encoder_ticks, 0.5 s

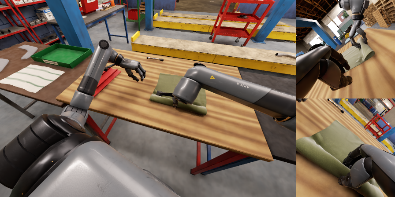R joints 81 33 -74 101 -130 77 -104, 496 103 20, 2 0 -100, 98 22 2, 24, tips 17 26 124, 25 66 125, 6 67 125, -14 64 121. L joints 12 44 22 98 102 -95 -56, 518 346 62, 14 -40 -90, -30 85 -43, 16, tips 17 -31 123, 25 -63 125, 6 -63 125, -13 -40 67. Torso joints 601. Base. Camera 116 41 472, 55 34 -76, 52 -85 0
2975,2420,1210,3193,564,2924,860,24,17,26,124,25,66,125,6,67,125,-14,64,121,2187,2546,2293,3167,3207,967,1412,16,17,-31,123,25,-63,125,6,-63,125,-13,-40,67,601,0,0,2048

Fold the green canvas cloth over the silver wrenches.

2974,2420,1210,3192,564,2924,861,8,16,28,123,25,62,125,6,57,125,-13,53,121,2187,2546,2293,3167,3207,967,1412,17,17,-30,124,25,-63,124,6,-63,125,-13,-41,66,601,0,0,2048
